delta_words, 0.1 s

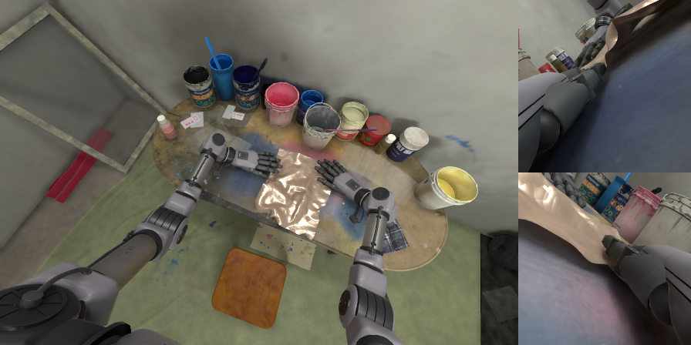R 282 788 308, -23 92 33, -54 -40 74, 28, tips 56 104 75, 30 141 100, 5 153 102, -20 145 98, -45 124 84. L -5 791 368, 41 91 -4, -91 41 11, 29, tips 55 -104 75, 30 -143 97, 5 -153 102, -20 -147 96, -44 -122 85. Base. Camera 1247, 0 91 42, 100 0 0

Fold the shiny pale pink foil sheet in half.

R down 3 near 2 tipnear 1 tipright 1 close 2t500500500i500499499m500500500r500500500l500500500 L down 1 near 1 tipaway 0 close 1t500500500i500501500m500503503r500500500l500500500
